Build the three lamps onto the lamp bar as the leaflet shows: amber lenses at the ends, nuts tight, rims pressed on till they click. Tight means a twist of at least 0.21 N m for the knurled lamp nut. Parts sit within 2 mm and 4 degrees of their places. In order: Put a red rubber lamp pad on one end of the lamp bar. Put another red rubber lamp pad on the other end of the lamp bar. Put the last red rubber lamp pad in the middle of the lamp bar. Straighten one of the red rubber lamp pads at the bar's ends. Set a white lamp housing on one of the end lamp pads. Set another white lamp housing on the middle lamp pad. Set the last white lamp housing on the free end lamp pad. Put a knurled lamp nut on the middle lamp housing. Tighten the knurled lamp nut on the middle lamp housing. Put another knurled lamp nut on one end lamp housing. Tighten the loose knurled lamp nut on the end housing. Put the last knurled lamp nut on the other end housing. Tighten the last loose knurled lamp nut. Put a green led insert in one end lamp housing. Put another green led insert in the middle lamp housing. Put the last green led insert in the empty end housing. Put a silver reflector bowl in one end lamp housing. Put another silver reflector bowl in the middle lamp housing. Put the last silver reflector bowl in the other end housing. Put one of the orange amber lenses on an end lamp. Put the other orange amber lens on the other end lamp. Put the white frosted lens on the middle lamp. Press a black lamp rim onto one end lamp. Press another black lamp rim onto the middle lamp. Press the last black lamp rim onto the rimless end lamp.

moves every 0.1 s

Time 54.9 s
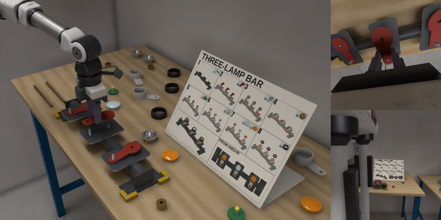C533 R446653473499600500559501419029e369571515

R501514497
R500508500
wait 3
R500500500
R500500500500499500500
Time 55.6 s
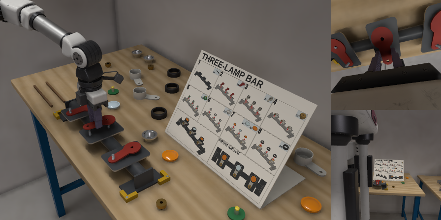C533 R446655473500600500559500419029e370573516

hold
hold
R502500500
R503501500500499500500
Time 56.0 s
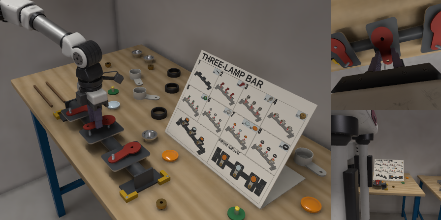C533 R447655473500600500559500420029e370573516

R502503499
R501504499
R500505500
R500505500
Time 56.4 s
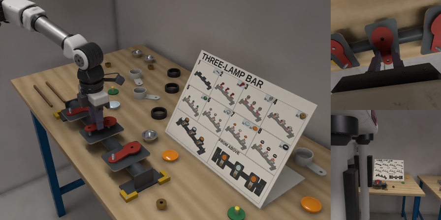C533 R447657473500600500560500420029e371573516

R500504500
hold
hold
hold
R500501500
